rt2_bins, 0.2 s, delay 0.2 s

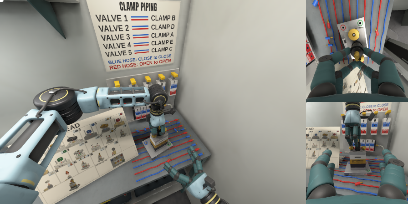R 357 -65 1011, 77 64 7, 64 -77 0, 112, tips 19 -66 131, 19 66 131, -19 66 131, -19 -66 131. L 472 52 1021, 0 1 -100, -89 -46 -1, 23, tips 19 19 131, 19 -20 130, -19 -5 130, -19 5 130. Base. Camera 137 13 1476, 77 12 -62, 16 -99 0

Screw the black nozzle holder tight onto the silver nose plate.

0 128 128 128 128 128 128 0 128 128 128 128 128 128 128 128 128 128 128 128 130 128 128 128 128 110 236 128 128 128 128 128 128 128 128 128 128 128 128 128 128 128
